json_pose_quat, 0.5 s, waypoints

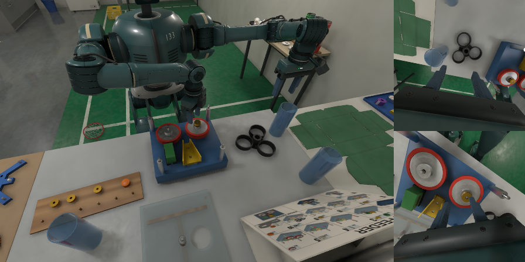R 326 88 173, 0 0 -100, -64 77 0, 46. L 417 412 292, 0 0 -100, -7 -100 0, 60. Base. Camera 826 -76 693, -62 22 -76, 32 95 1
{"right": {"position": [0.326, 0.088, 0.173], "rotation": [0.001, -0.342, 0.940, -0.002], "gripper": 0.046}, "left": {"position": [0.417, 0.412, 0.292], "rotation": [0.001, 0.999, -0.036, 0.000], "gripper": 0.060}, "base": [0.000, 0.000, 0.000]}

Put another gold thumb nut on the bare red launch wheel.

{"right": {"position": [0.359, -0.039, 0.191], "rotation": [0.002, -0.603, 0.797, -0.001]}}
